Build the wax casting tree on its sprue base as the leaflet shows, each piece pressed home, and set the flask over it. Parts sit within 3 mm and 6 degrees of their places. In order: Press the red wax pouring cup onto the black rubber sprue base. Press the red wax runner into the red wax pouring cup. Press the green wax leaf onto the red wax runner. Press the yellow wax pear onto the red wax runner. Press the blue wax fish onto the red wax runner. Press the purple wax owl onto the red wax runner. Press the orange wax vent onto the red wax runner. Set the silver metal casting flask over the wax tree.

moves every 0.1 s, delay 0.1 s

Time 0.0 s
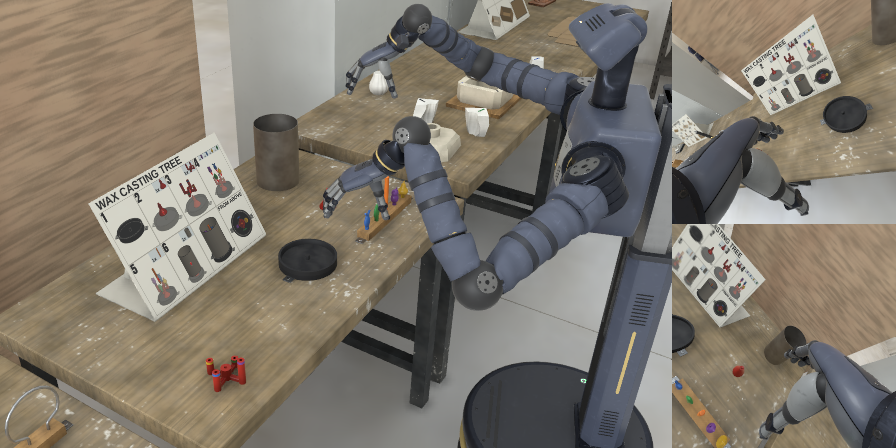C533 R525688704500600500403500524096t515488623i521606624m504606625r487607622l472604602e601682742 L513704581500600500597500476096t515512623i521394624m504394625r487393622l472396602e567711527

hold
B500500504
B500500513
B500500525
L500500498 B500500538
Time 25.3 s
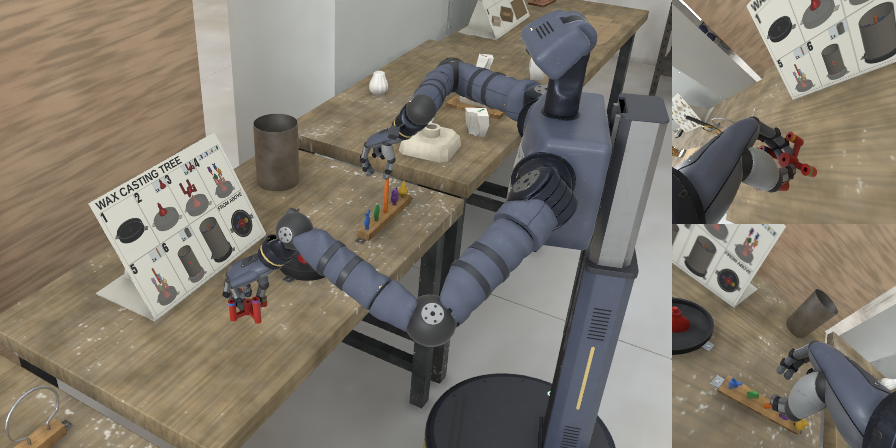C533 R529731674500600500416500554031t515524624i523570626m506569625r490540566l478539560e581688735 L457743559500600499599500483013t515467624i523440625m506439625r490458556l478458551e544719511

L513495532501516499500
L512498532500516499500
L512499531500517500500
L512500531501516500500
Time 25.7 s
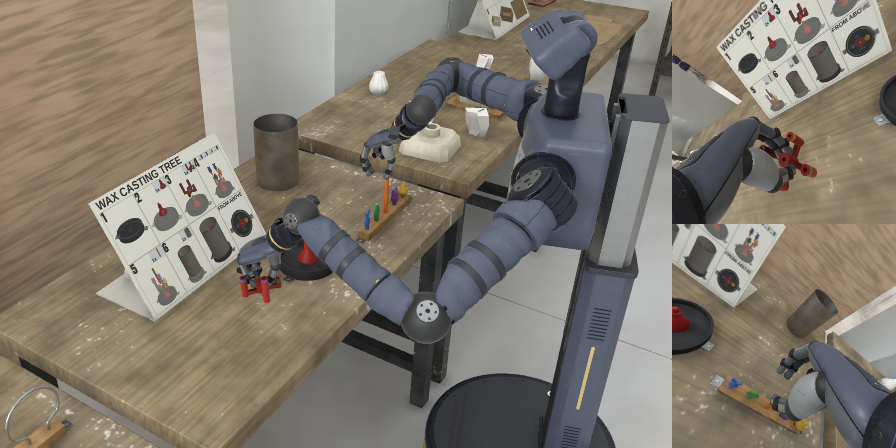C533 R529731674500600500416500554031t515524624i523570626m506569625r490540566l478539560e581688735 L463741574501600499590499456013t515467624i523440625m506439625r490457556l478458551e542720515

L512500531500516500500
L511500532500516500500
L511500533501516500500e492500512
L512500532501516500500
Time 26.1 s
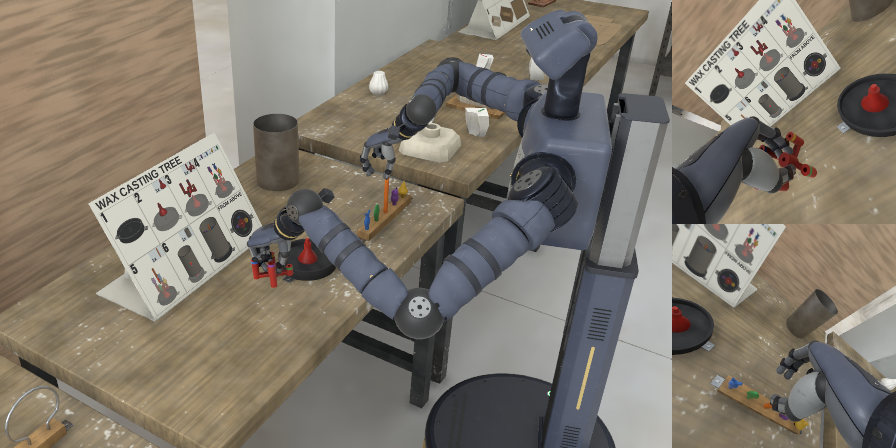C533 R529731674500600500416500554031t515524624i523570626m506569625r490540566l478539560e581688735 L468741587501600499578499438013t515467624i523440625m506439625r490457556l478458551e538721520

L513500530500516500500t502481494m499512495
L513500531500516500500t502482494m499511495
L512499532500516500500
L511499532500516499500
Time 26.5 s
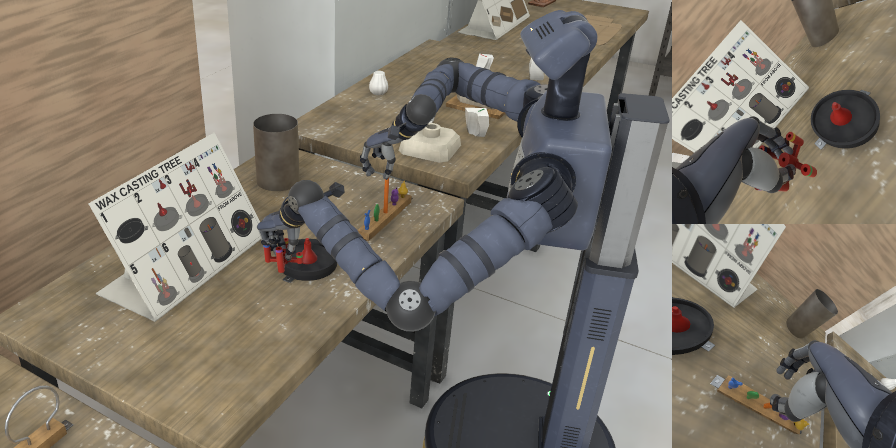C533 R529731674500600500416500554031t515524624i523570626m506569625r490540566l478539560e581688735 L474741603500600499558499418013t516467624i523440625m505439625r490457556l478458551e535722527

L512500533500516499500
L513500533501516500500
L513500532501516500500
L512499532500515500500
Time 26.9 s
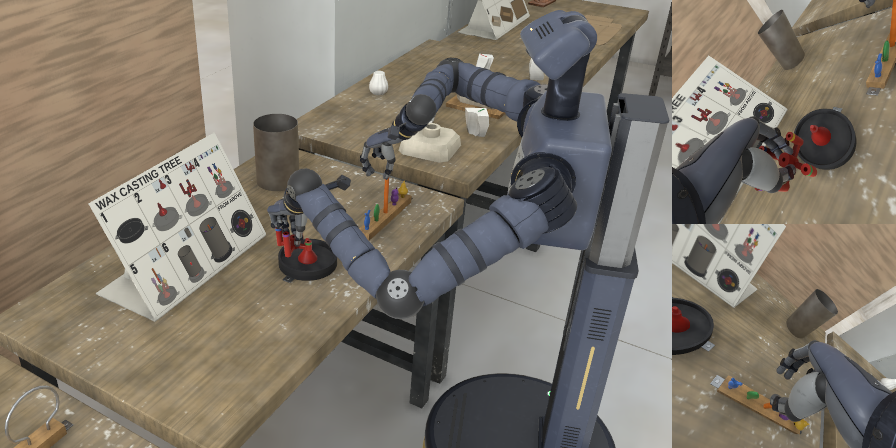C533 R529731674500600500416500554031t515524624i523570626m506569625r490540566l478539560e581688735 L478741615501600500539499408013t516467624i523440625m505439625r490457556l478458551e531722537

L511500531500513500500
L509504528500508500500
L508506523
L505509513
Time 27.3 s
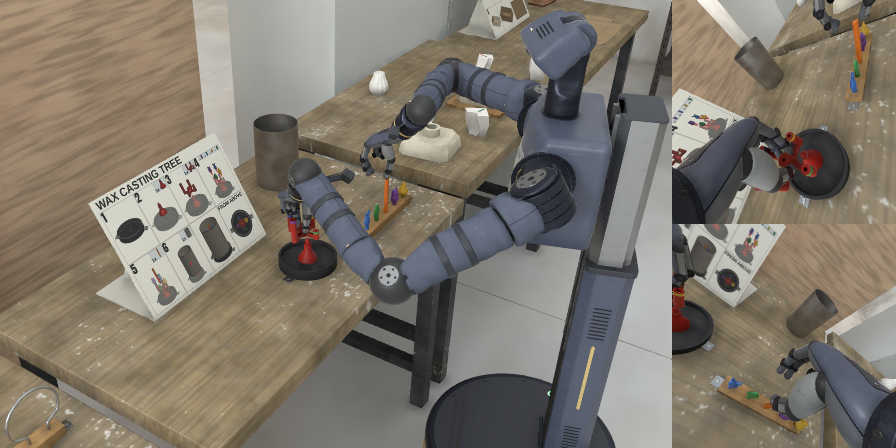C533 R529731674500600500416500554031t515524624i523570626m506569625r490540566l478539560e581688735 L483742628501600499523499403013t516467624i523440625m505439625r490457556l478458551e529722546

L502511505
L500508501t500482494
hold
hold
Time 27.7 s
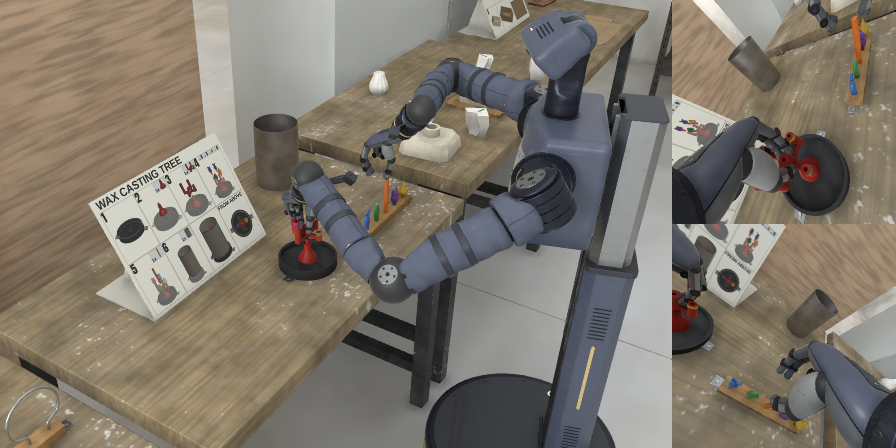C533 R529731674500600500416500554031t515524624i523570626m506569625r490540566l478539560e581688735 L483746631501600499524499403013t515467624i523440625m505439625r490457556l478458551e530723547

hold
L501500500501499502500
L502502499502499503500
L503503499501499503500
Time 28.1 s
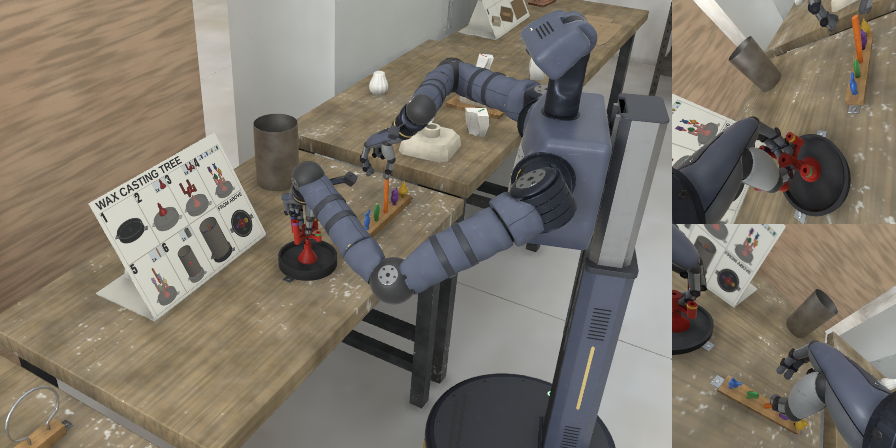C533 R529731674500600500416500554031t515524624i523570626m506569625r490540566l478539560e581688735 L484746631499600500524501403013t515468624i523440625m505439625r490457556l478458551e530725545

L502503499501499503500
hold
hold
L501502500
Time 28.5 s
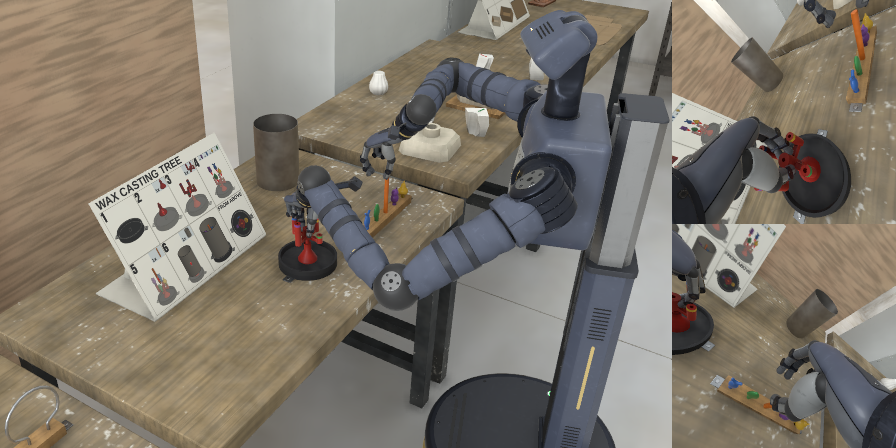C533 R529731674500600500416500554031t515524624i523570626m506569625r490540566l478539560e581688735 L484747631496600502525503403013t515468624i523440625m505439625r490457556l478458551e531726544

L501504500
L501504500
L500504500
L500504500
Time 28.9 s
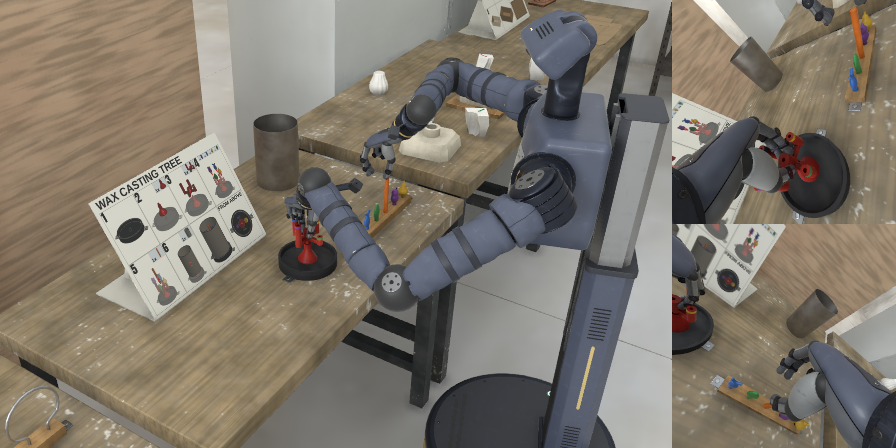C533 R529731674500600500416500554031t515524624i523570626m506569625r490540566l478539560e581688735 L484749631496600501525502403013t515468624i523440625m505439625r490457556l478458551e532726544

L500504500
L500503500
L500503500
L500503500
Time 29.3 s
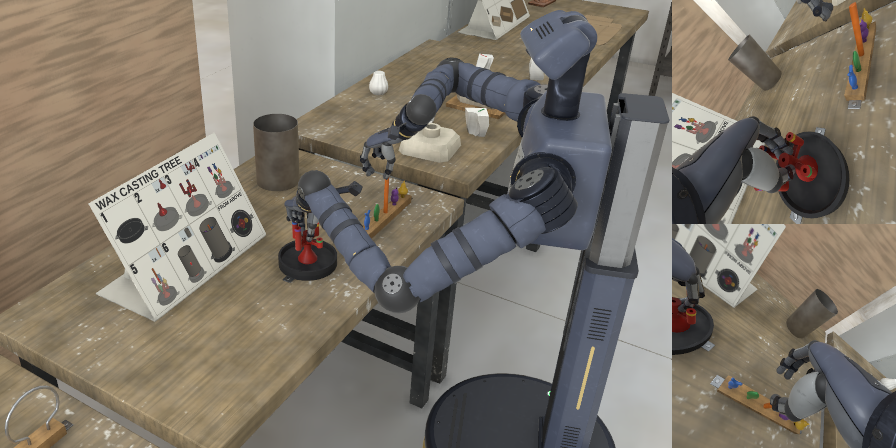C533 R529731674500600500416500554031t515524624i523570626m506569625r490540566l478539560e581688735 L484751631496600501525503403013t515468624i523440625m505439625r490457556l478458551e532727544

L501503500
L501504500
L500505500t502479493i499508497m500513494
Lt503476491i499509496m500514493
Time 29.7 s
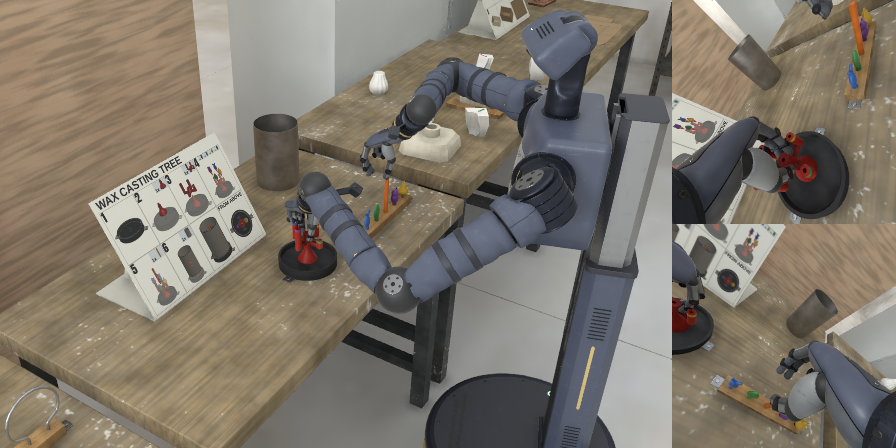C533 R529731674500600500416500554031t515524624i523570626m506569625r490540566l478539560e581688735 L484751631495600502525503403013t514468624i523441624m505439625r490457556l478458551e533727544

Lt503474490i498511496m500515493
hold
Li498510497
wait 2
L500502500
L501501500
L501499500
L500498500
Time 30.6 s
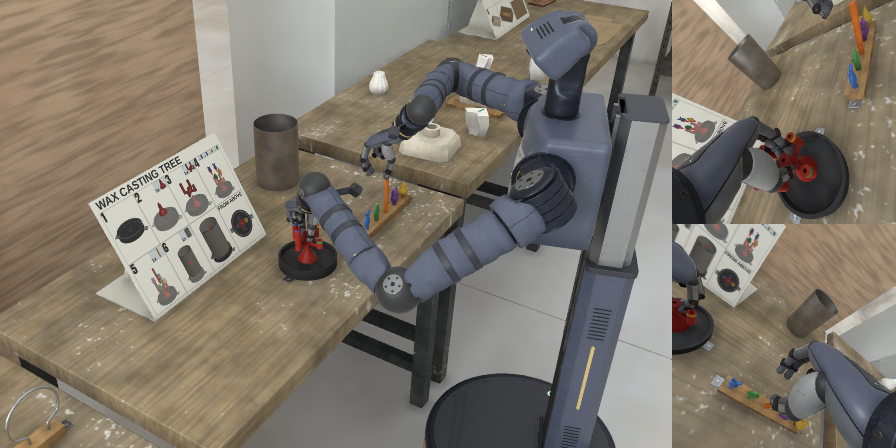C533 R529731674500600500416500554031t515524624i523570626m506569625r490540566l478539560e581688735 L484751631496600501525502403012t515467624i523441625m506439625r490457556l478458551e532727544

Lt502477492i499509497m499513494
Lt502482494i499506498m500511495
hold
Lt502479493i498508497m500513494
L501498500t502475490i498510496m499514493
Lt501482494i499507498m499511495
L501497500t502479492i499508497m499513494
Lt502477491i498509496m499514493
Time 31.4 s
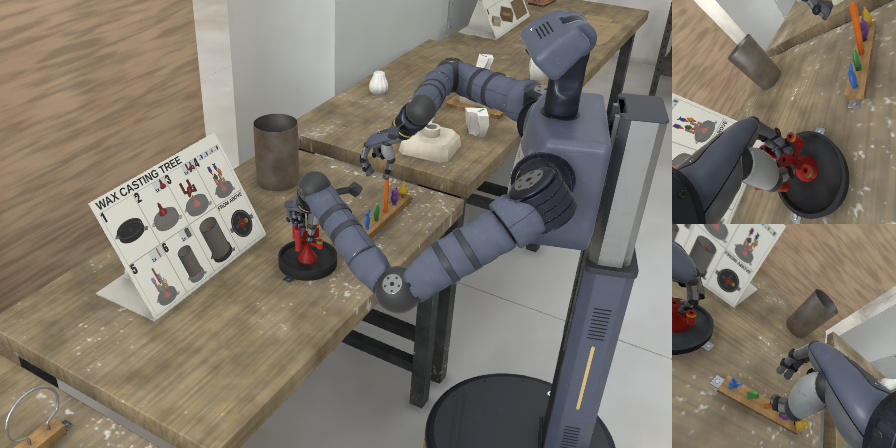C533 R528731674500600500416500554031t515524624i523570626m506569625r490540566l478539560e581688735 L484751631496600501525502403012t515467624i523441625m506439625r490457556l478458551e532727544

Lt502474489i498511495m499515492
Li498511496
hold
Lt502481493i499508497m499512494
L501499500t500493498i499503499m500504498
L501500500t500501500i500499500m500499500
Lt500502500i500498500m501498500
Lt500503500i500497500m500497500
Lt500503500i500496500m500496500
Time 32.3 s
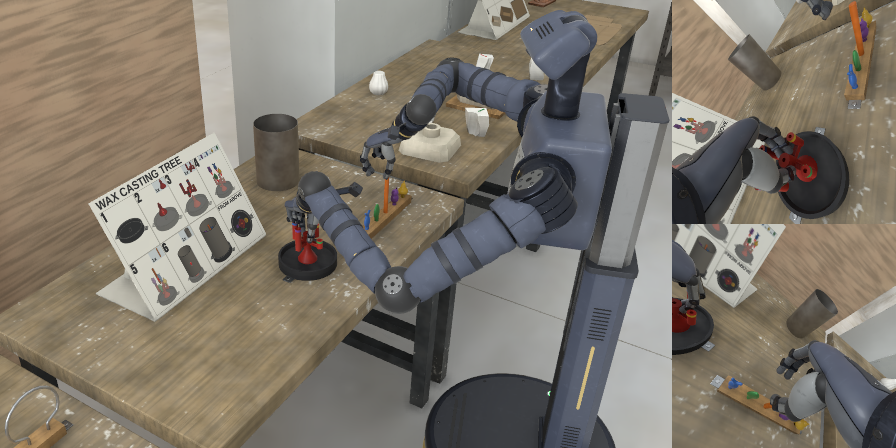C533 R529731674500600500416500554031t515524624i523570626m506569625r490540566l478539560e581688735 L484751631496600502525503403018t515470624i523438625m506436625r490457556l478458551e532727544

Lt500506500i500492500m500494500r500502504l500501504
Lr500501504l500501503
Lr500502507l501502506
Ll500500503
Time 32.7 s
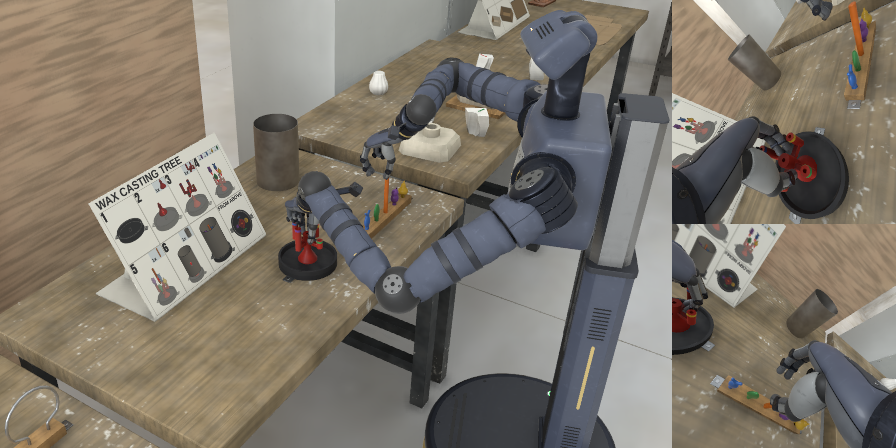C533 R529731674500600500416500554031t515524624i523570626m506569625r490540566l478539560e581688735 L484751631496600502525503403030t515475624i524431625m506431625r490459560l478460554e532727544

Li500500501r500500504l500500503
Lr500500502l500500502
L500495500r500500502
L499489500
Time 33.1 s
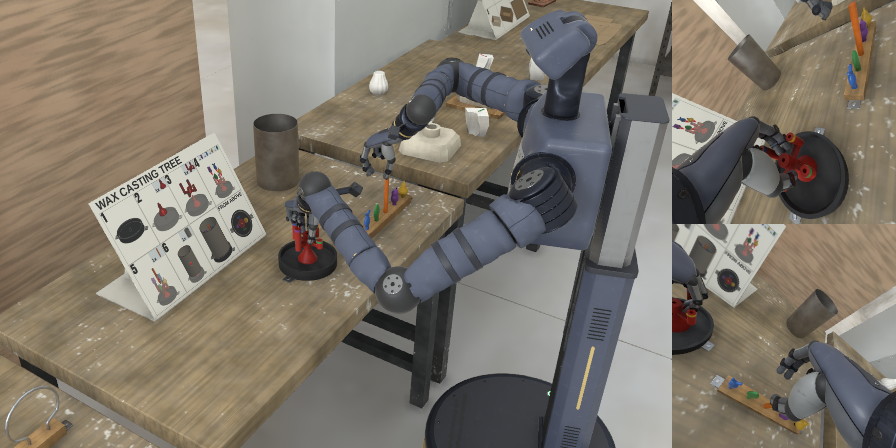C533 R529731674500600500416500554031t515524624i523570626m506569625r490540566l478539560e581688735 L484750631496600501525502403030t515476624i524431626m506430625r490459564l478460558e532727544

L499481500r500500502l500500501
L500475500
L501472500
L501473500l501501501
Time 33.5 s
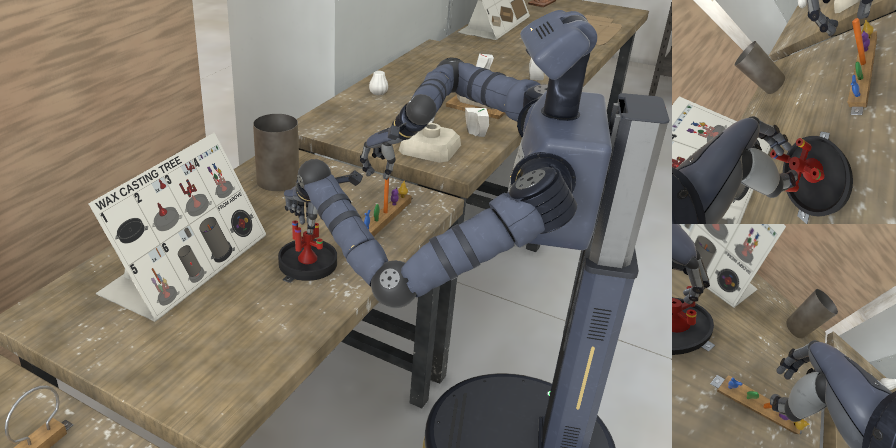C533 R529731674500600500416500554031t515524624i523570626m506569625r490540566l478539560e581688735 L484740631496600502525503403030t515476624i524431626m506430625r490459566l478460559e530723545

L501484500
hold
hold
L502498495
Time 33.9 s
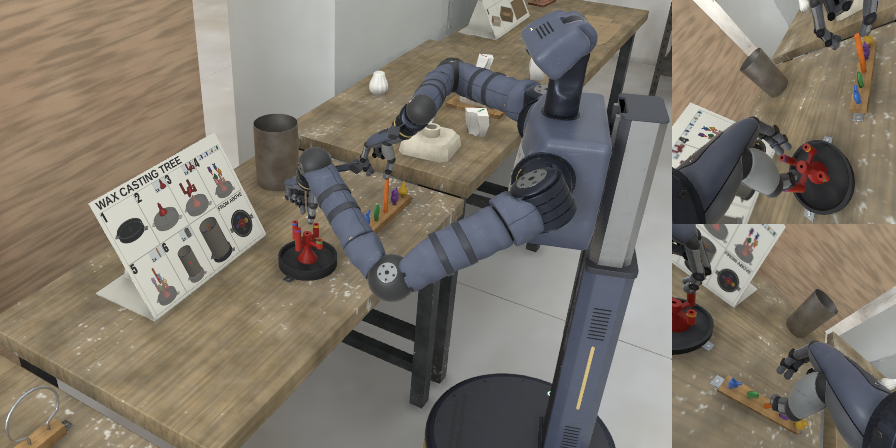C533 R529731674500600500416500554031t515524624i523570626m506569625r490540566l478539560e581688735 L485736631496600501525502403030t515476624i524431626m506430625r490459566l479461560e529721545

L504495489500499500500
L507492482
L509490477500499500500
L511493472500496499500
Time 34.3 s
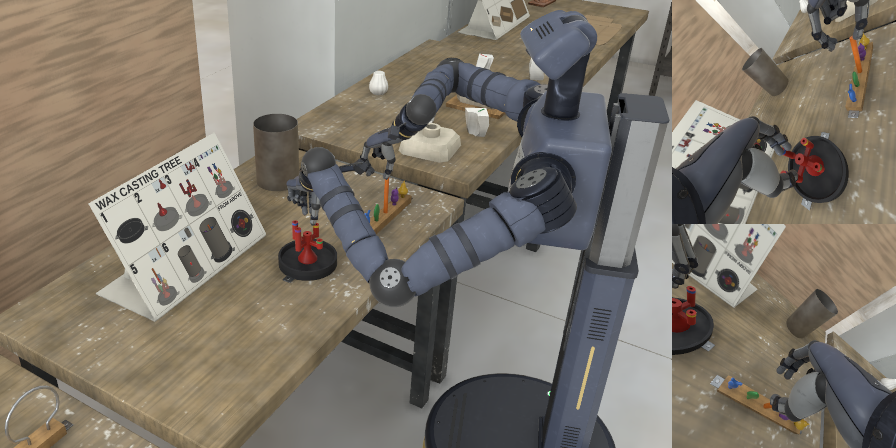C533 R529731674500600500416500554031t515524624i523570626m506569625r490540566l478539560e581688735 L487733624495600501526503404030t515476624i524431626m506430625r490459566l479461560e530721539

L513497468500494499500
L515500467500493499500
L515500467500493499500
L514500466499493499500
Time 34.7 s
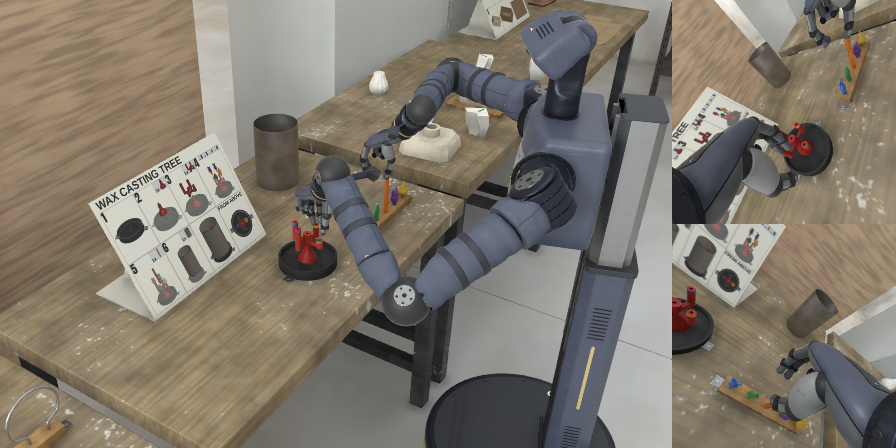C533 R529731674500600499416500554031t515524624i523570626m506569625r490540566l478539560e581688735 L494732609496600502536503407030t515476624i524431626m506430625r490459566l479461560e536722525

R500500500501500499500 L514500466499493499500
R500502499506500497500e489492492 L515500465500493499500
R499505497510500494500e481484486 L515501465500493499500e523492464
R498506496511500493500e479481482 L515501465500493498500
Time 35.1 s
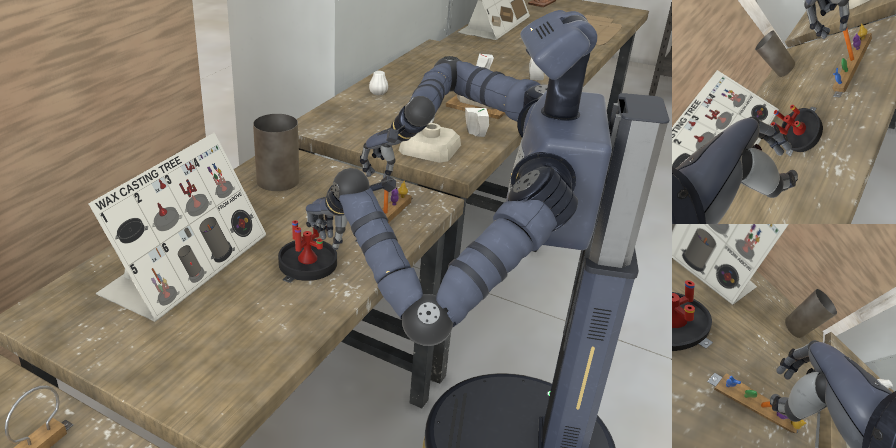C533 R529732674505600507416500554031t515524624i523570626m506569625r490540566l478539560e577685732 L500732594497600501547502412030t515476624i524431626m506430625r490459566l479461560e546720509

R498507496512500493500e479481481 L516501465500493498500
R499512497512500492500e479484479 L516501466500493499500
R499517498511500493500t500501500i500499500m500499500e481487480 L516500466500493499500
R500519499506500496500e488490486 L516500466499493499500
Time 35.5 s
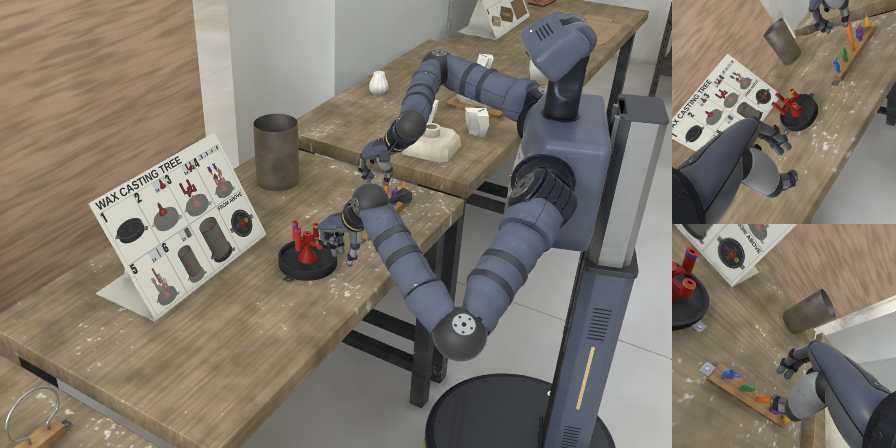C533 R528737673516596525416500554030t515524624i523570626m506569625r490540566l478539560e568678723 L507733578498600501556502417030t515476624i524431626m506430625r490459566l479461560e559713494

R501517500502500499500e494491492 L516500467499493499500
R501515501t500501500i500499500e497493495 L514500472500494499500
R501515501i500498500m500499500e497494495 L511499476500495499500
R500515501t500503499i500498499m500498499r500500499l500500499 L509499481500496499500
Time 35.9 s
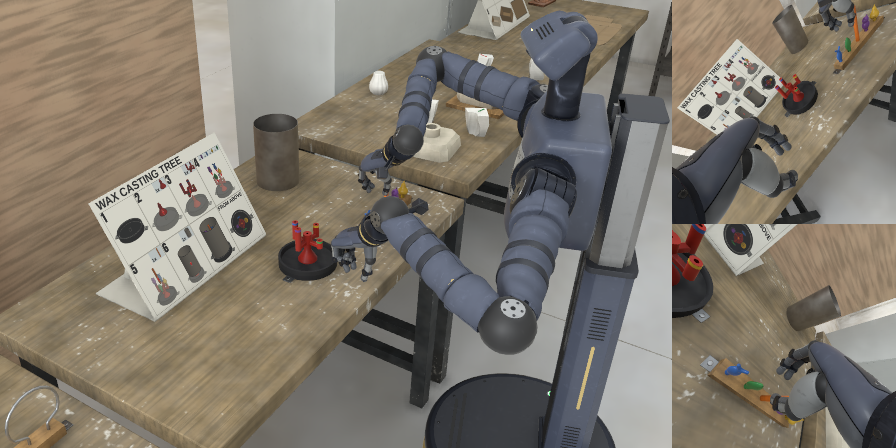C533 R529745673517595527416500554027t515525624i523568626m506568625r490540566l478539560e566674720 L514732564500600500564500423030t515476624i524431626m506430625r490459566l479461560e574692481

R499515500t500501500i500499500m500499500 L506499486500497500500
R500513500 L504500492e510453502
L501499496
R500501500r500500501
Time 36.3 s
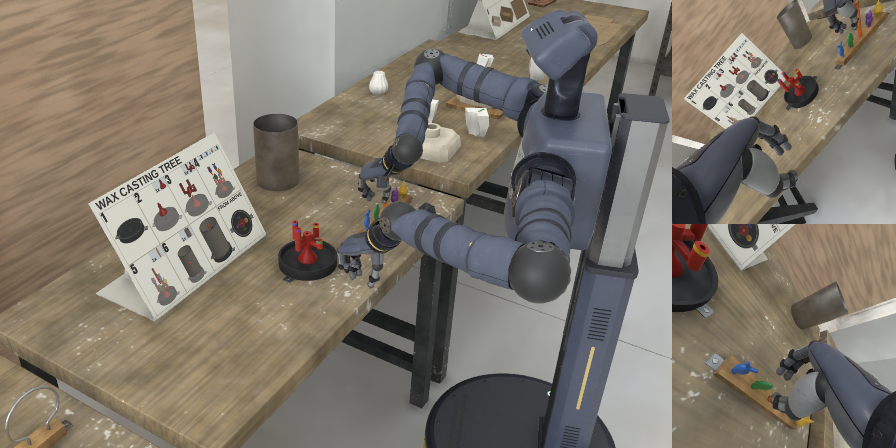C533 R528749673517595526416500554026t515526624i523567626m506567625r490540566l478539559e565676720 L516732561499600500566500425030t515476624i524431626m506430625r490459566l479461560e579669481

hold
hold
R500503500
R501508500
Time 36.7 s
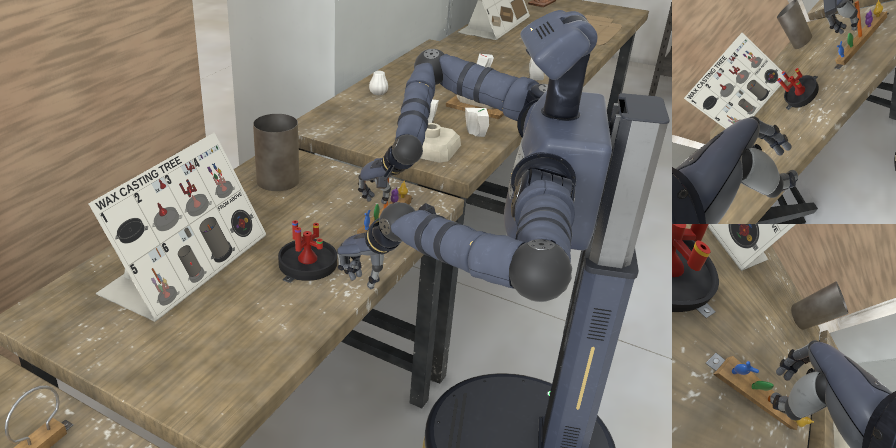C533 R528750673517595526416500554026t515526624i523567626m506567625r490540566l478539559e565677720 L515732561499600500566501425030t515476624i524431626m506430625r490459566l479461560e579669481

R501511500
R500511500
R500511500
R500511500
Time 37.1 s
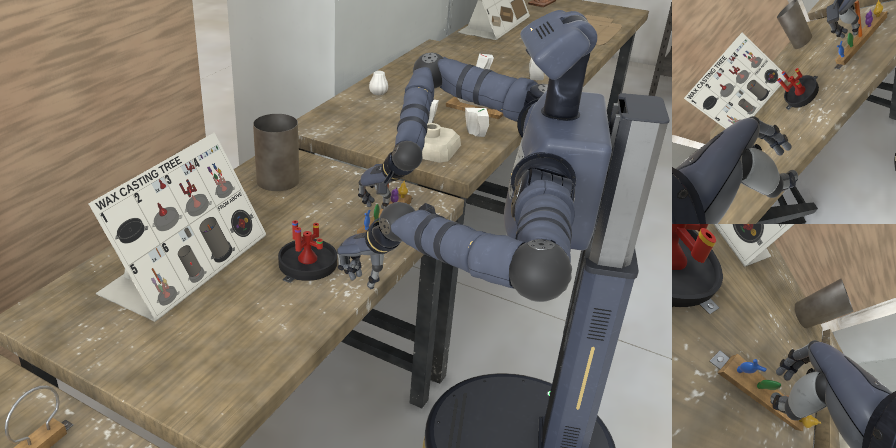C533 R529755673517595526416500554026t515526624i523567626m506567625r490540566l478539559e564680719 L515732561499600500566501425030t515476624i524431626m506430625r490459566l479461560e579669481

R500510500
R500510500
R500507500
R500503500
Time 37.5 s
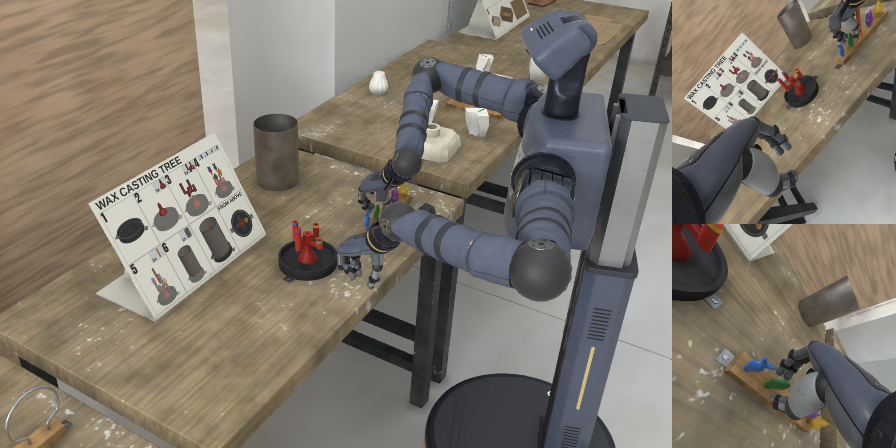C533 R529759673517595526416500554026t515526624i523567626m506567625r490540566l478539559e563682718 L515732561499600500566501425030t515476624i524431626m506430625r490459566l479461560e579669481

hold
hold
Rt500505500i500494500m500495500
hold
Rt500505500i500494500m500495500
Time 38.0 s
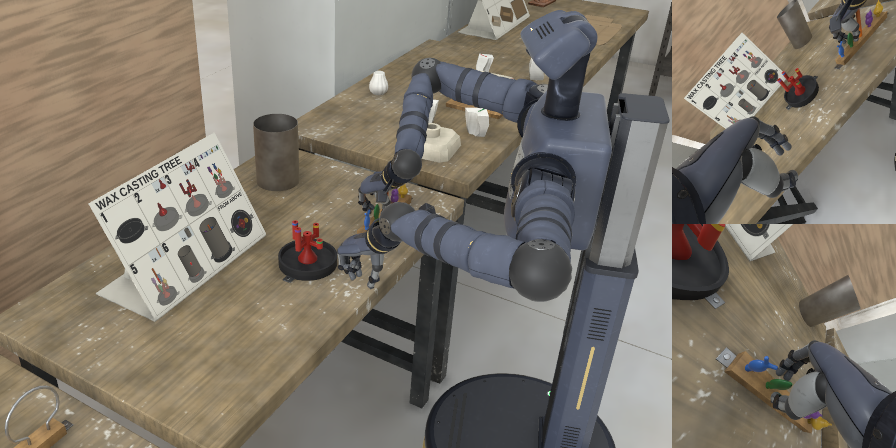C533 R529759673517595526416500554019t515529624i524563626m506564625r490540566l478539559e563682718 L515732561499600500566501425030t515476624i524431626m506430625r490459566l479461560e579669481

Rt500504500i500494500m500495500
Rt500504500i500494500m500495500
Rt500504500i500494500m500495500
Rt500504500i500493500m500494500
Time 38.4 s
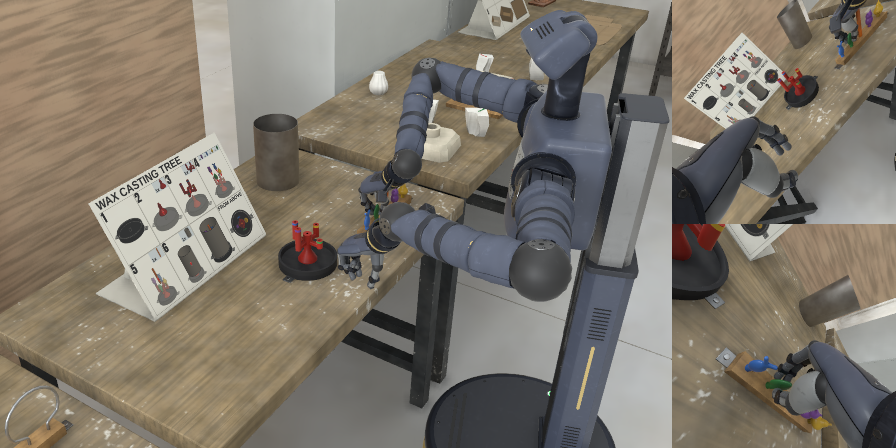C533 R529759673517595526416500554009t515534624i524557626m506558626r490540566l478539559e563682718 L515732561499600500566501425030t515476624i524431626m506430625r490459566l479461560e579669481

Rt499500500i500498500m500494500
Rt500501500i500497499m500499500
Rt501511497i499494498m500497498r500500499
Rt502520493i498491496m499494496r500500497l501500497
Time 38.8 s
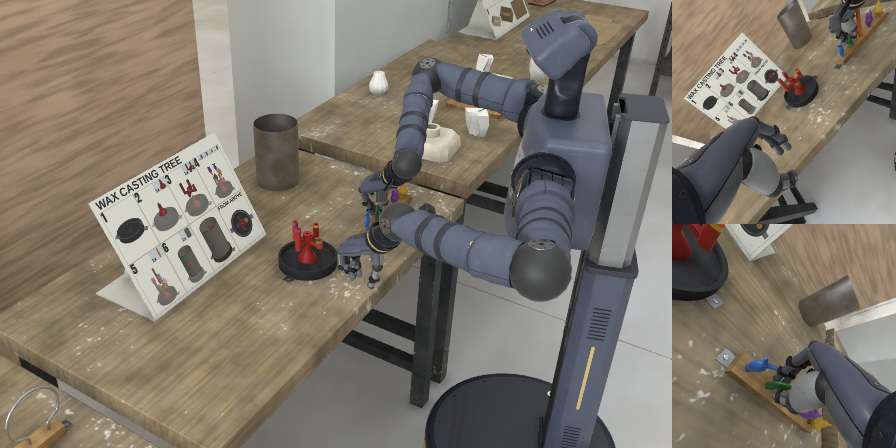C533 R529759673517595526416500554006t515533625i524554626m506555626r490540566l478539559e563682718 L515732561499600500566501425030t515476624i524431626m506430625r490459566l479461560e579669481

Rt503524491i497488495m499491495
Rr500500497
Ri497487495m500490495r500500497l501500498
R500497500r500500497l500500498
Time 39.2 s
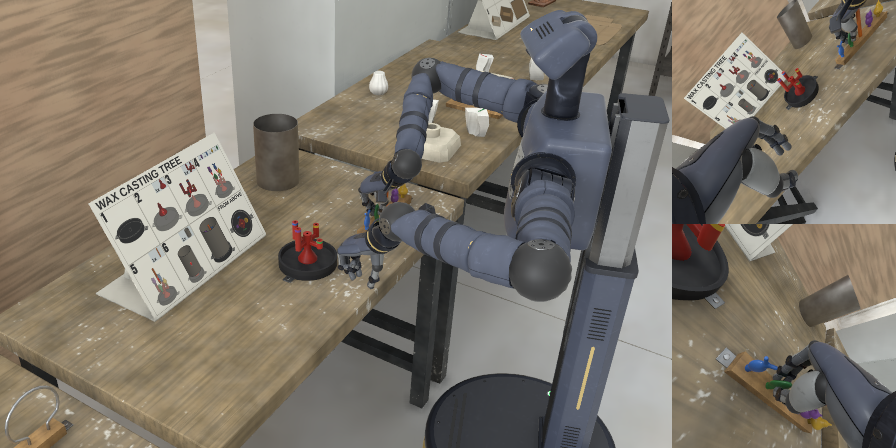C533 R529759673517595526416500554004t515536624i525554626m507555625r490540562l479539556e563682718 L515732561499600500566501425030t515476624i524431626m506430625r490459566l479461560e579669481

R500494500i496487495r500500497l500500498
R500491500r500500497l500500498
R500489500 L500500500
R501487500r500501497l500501498
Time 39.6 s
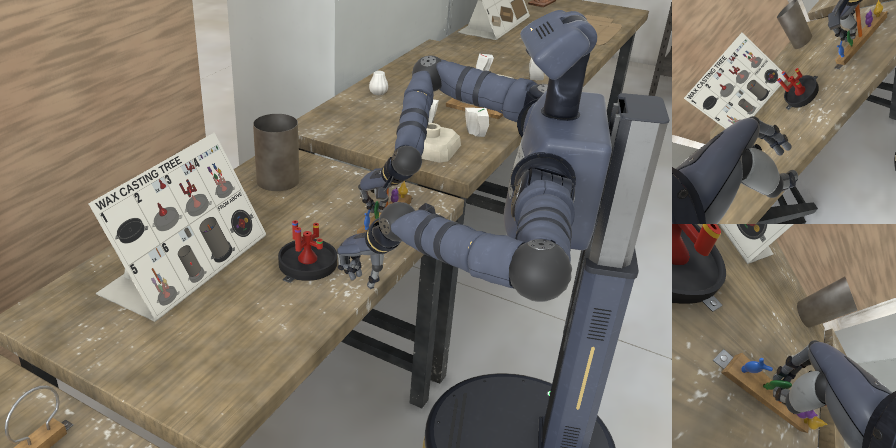C533 R528756673517595526416500554004t515535624i524554626m507555625r490540559l479539553e564680719 L515732561499600500566501425030t515476624i524431626m506430625r490459566l479461560e579669481

R501485500
R499479500
R497474498r499501499l500501499
R491475490
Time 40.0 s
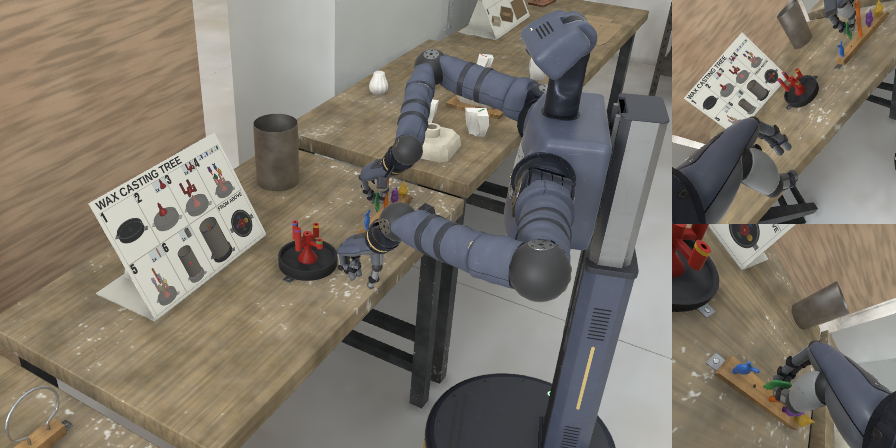C533 R528747673517595526416500554004t515535624i524554626m507555625r490541557l479541552e565675720 L515732561499600500566500425030t515476624i524431626m506430625r490459566l479461560e579669481

R486479481500501500500e489485481
R482483475500502499500r500501499l500501499e484479471
R479485473501503500500
R478486473501503500500e484485466
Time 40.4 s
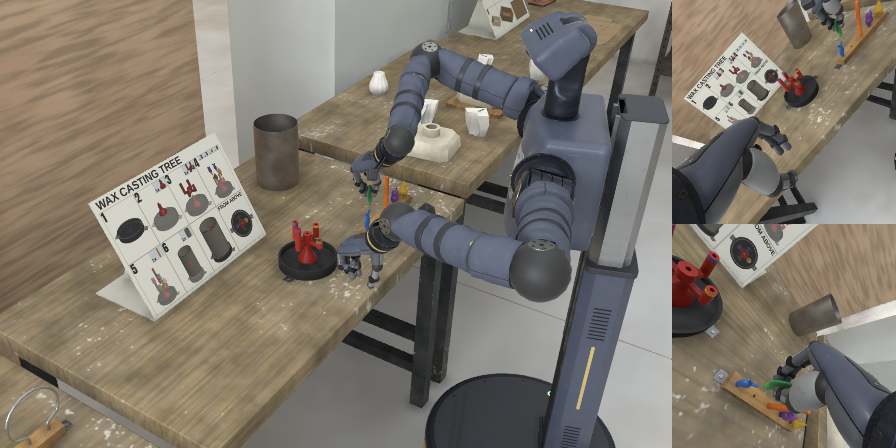C533 R520738663518595526418500557004t515535624i524554626m507555625r490542556l478542551e559668709 L515732561499600500566501425030t515476624i524431626m506430625r490459566l479461560e579669481

R478488473500503500500e486482463
R477488472501504501500
R477491471501504501500
R477496471500503500500
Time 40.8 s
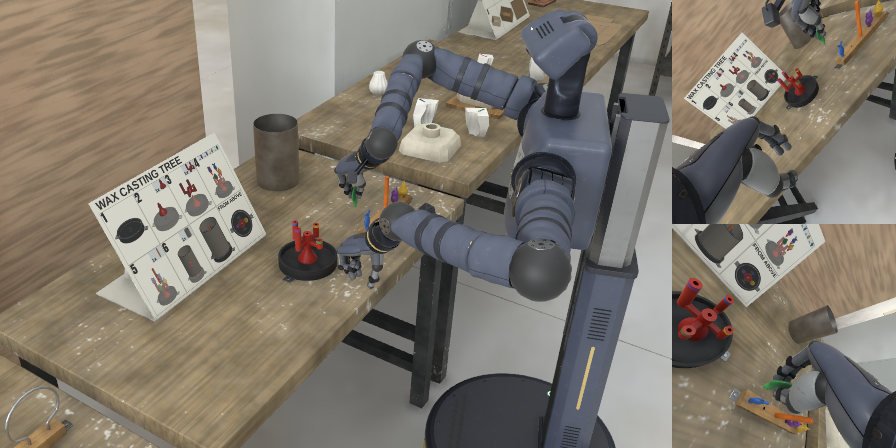C533 R510734650519594527421499561004t515535624i524554626m507555625r490542556l478542551e553663692 L515732561499600500566500425030t515476624i524431626m506430625r490459566l479461560e579669481

R476499471500503500500
R477501471501503501500e489518466
R479501471501503501500e490527468
R478501472501503501500e492528467
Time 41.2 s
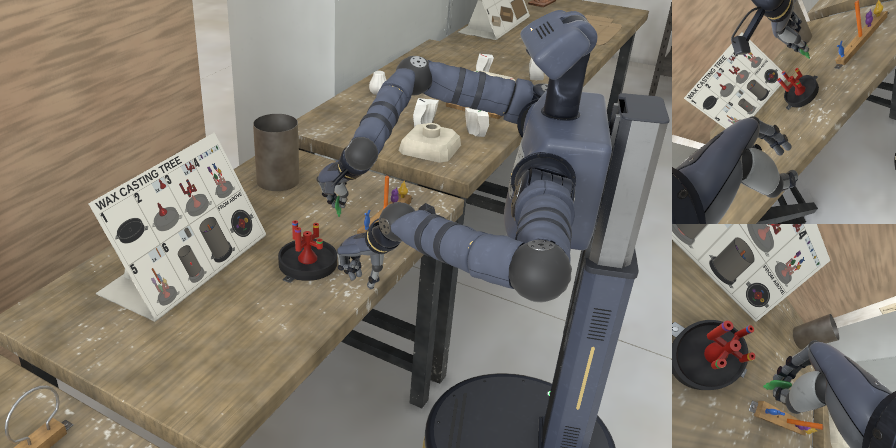C533 R500734637521594527424498565004t515536624i524554626m507555625r490542556l478542551e548671677 L515732561499600500566501425030t515476624i524431626m506430625r490459566l479461560e579670481

R478501473501503501500e495525465
R481503476t504522491r500501500
R486506480e500515473
R492510488
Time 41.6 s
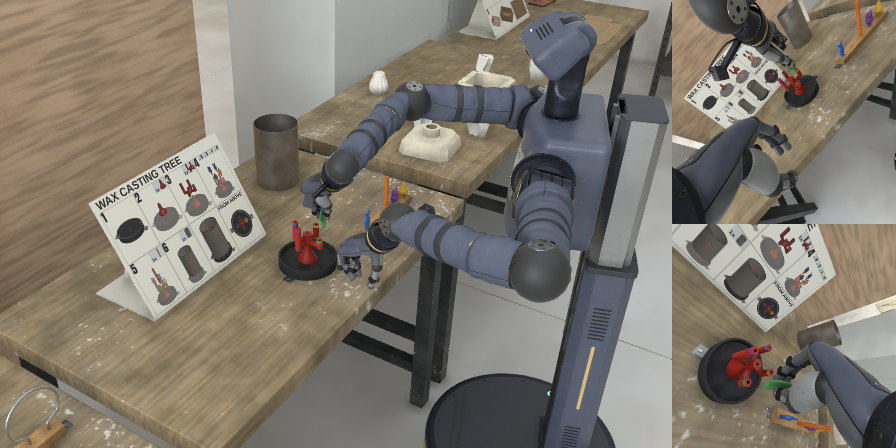C533 R492735626521594527426498567004t515536624i524554626m507555625r490543556l478542551e547679662 L515732561499600500566501425030t515476624i524431626m506430625r490459566l479461560e579670481

R497512496500500500500e500514494
R499507501
hold
R500500500500500501500
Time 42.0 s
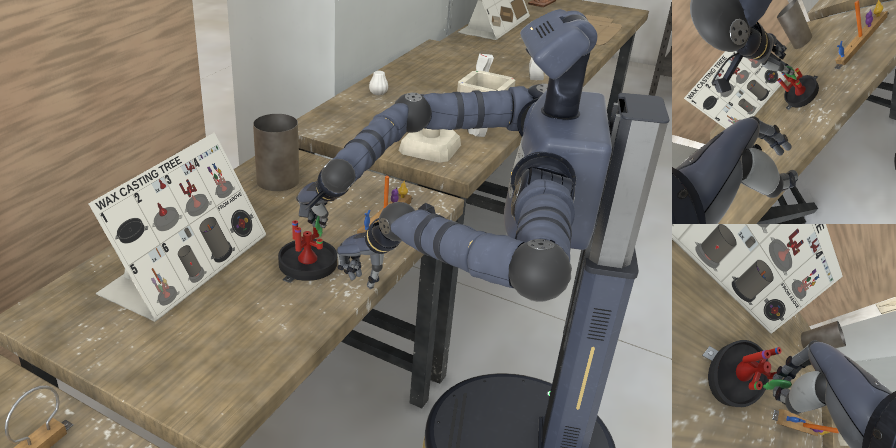C533 R491738626522594527426498567004t515536624i524554626m507555625r490543556l478542551e547683661 L515732561500600500566500425030t515476624i524431626m506430625r490459566l479461560e579669481

hold
hold
R500501501499498501500
R501502501498496502500
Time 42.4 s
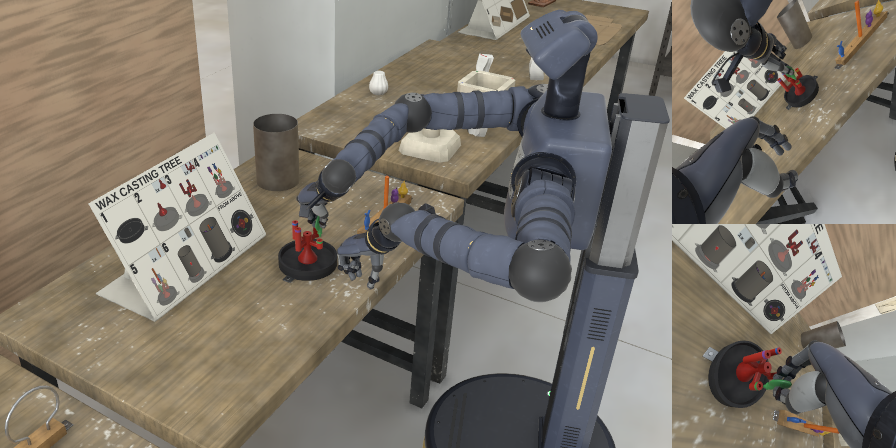C533 R491739625520594527425497566004t515536624i524554626m507555625r490543556l478542551e547683662 L515732561500600500566501425030t515476624i524431626m506430625r490459566l479461560e579669481

R501503501497495502500
R501503500497495502500
R500503500497495502500
R500502501498496502500
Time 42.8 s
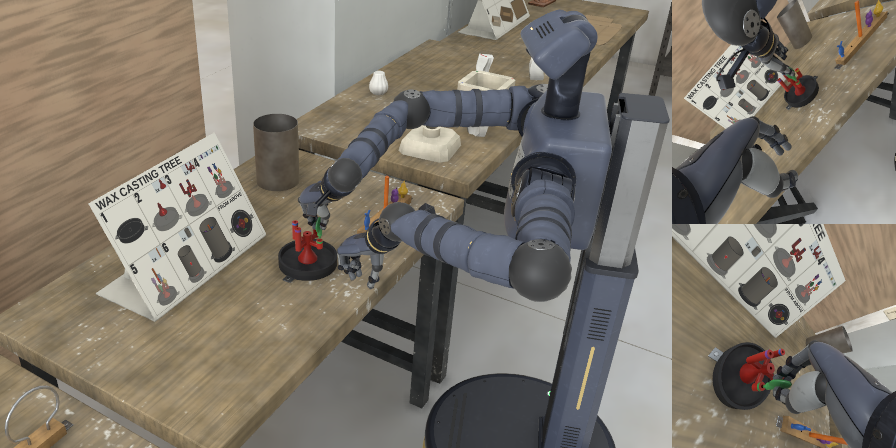C533 R491740625515596524420497561004t515536624i524554626m507555625r490543556l478542551e546683667 L515732561499600500566501425030t515476624i524431626m506430625r490459566l479461560e579669481

R500501501
hold
hold
R501501501
R501502501
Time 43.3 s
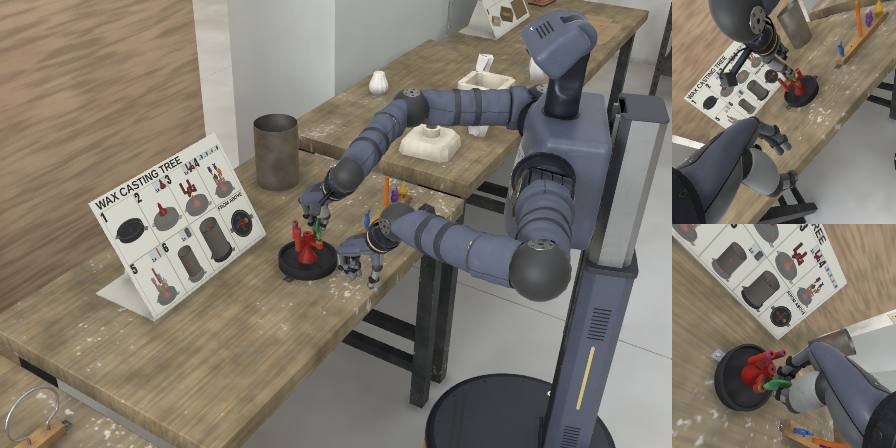C533 R491740626514596524420497559004t515536624i524554626m507555625r490543556l478542551e546683668 L515732561499600500566501425030t515476624i524431626m506430625r490459566l479461560e579669481

hold
R500501501
R500502501
R501503500
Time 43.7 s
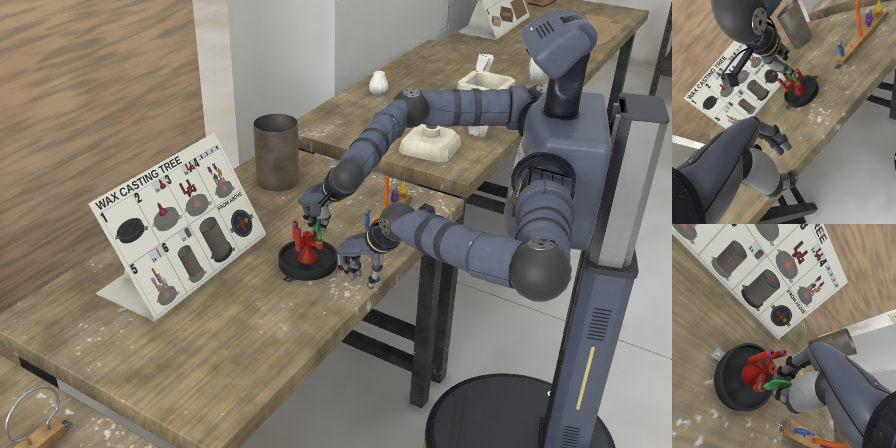C533 R491741626514596524420497559004t515536624i524554626m507555625r490543556l478542551e546684668 L515732561499600500566501425030t515476624i524431626m506430625r490459566l479461560e579669481

R500503500
R500503500e500507500
R500503500
R500503500e500509500
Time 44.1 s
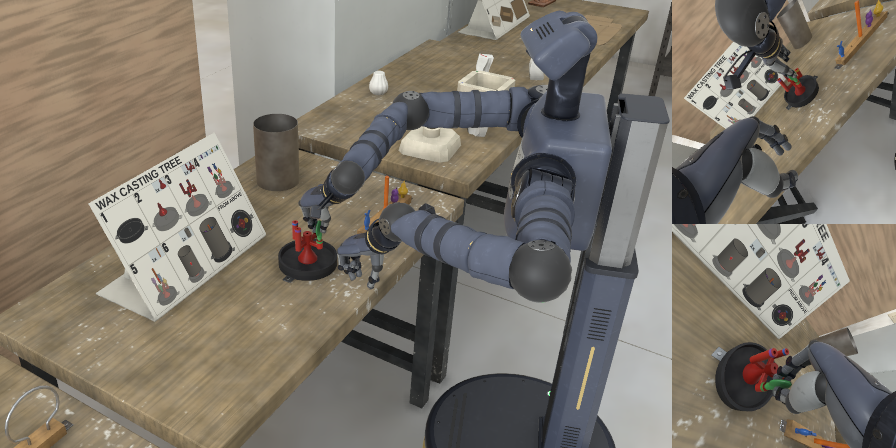C533 R491743626514596524420497559004t515536624i524554626m507555625r490543556l478542551e546686668 L515732561499600500566501425030t515476624i524431626m506430625r490459566l479461560e579670481

R500502500
R501503501
R501503500
R500503500
